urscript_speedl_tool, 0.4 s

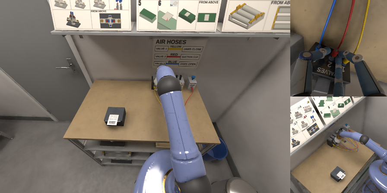R 114 644 703, 1 95 32, -99 -3 10, 17, tips 0 -32 147, 7 4 147, -7 4 147. Base. Camera 695, 0 73 68, 100 0 0

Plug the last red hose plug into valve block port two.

speedl(in_tool([0.012, -0.001, 0.008, -0.01, -0.39, -0.14]), a=5)
rq_move(226)
set_thumb([0.000, 0.000, 0.000])
set_index([0.000, 0.000, 0.000])
set_middle([0.000, 0.000, 0.000])
set_base([0.000, 0.000, 0.000])
